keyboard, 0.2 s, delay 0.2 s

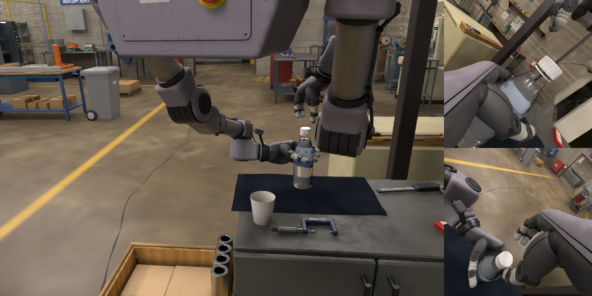R 255 272 1030, 0 100 0, -32 0 95, 55, tips 15 12 124, 24 82 125, 5 82 125, -11 40 66, -27 38 59. L 272 400 1015, 78 14 -61, -61 0 -79, 70, tips 15 -5 124, 24 -89 126, 5 -90 125, -15 -89 122, -37 -90 109. Base. Camera 515, -1 34 94, 100 3 0

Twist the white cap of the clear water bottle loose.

L> x15 thumb 0 -3 0 index 0 4 0 middle 0 3 0 ring 0 3 0
